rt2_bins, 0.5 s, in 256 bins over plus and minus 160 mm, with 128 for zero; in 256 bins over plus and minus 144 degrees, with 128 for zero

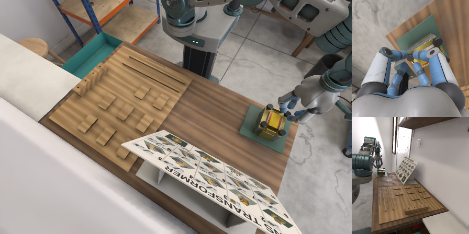R 326 549 105, 0 0 -100, 23 -97 0, 26, tips 0 -23 157, 22 0 158, 0 23 157, -23 0 157. Base. Camera 758 335 617, -37 -21 -91, -51 86 1

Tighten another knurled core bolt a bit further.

0 128 128 137 128 128 129 212 128 128 128 128 128 128 128 128 128 128 128 128 128 128 128
